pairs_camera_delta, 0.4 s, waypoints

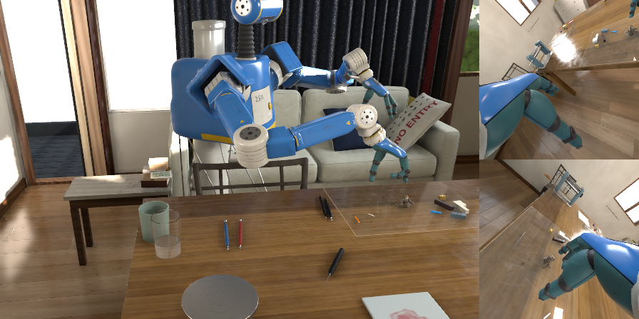R 450 56 1269, 0 93 37, 100 3 -9, 64, tips 15 -2 125, 18 98 126, 5 54 106. L 525 -177 1620, 0 93 37, -87 -18 45, 96, tips 15 12 123, 21 -106 124, 4 -106 125. Base. Camera 611, 0 -93 -37

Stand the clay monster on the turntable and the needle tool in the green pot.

R: position x=+0 y=+0 z=+0 grip=+8 thumb thumb_x=+0 thumb_y=-10 thumb_z=-2 index index_x=-4 index_y=+8 index_z=-2 middle middle_x=+1 middle_y=-10 middle_z=-31 | L: position x=+0 y=+0 z=+0 rotation rx=+0.0 ry=+0.0 rz=-0.1 | base forward=+0 left=+0 turn_left=+0.1
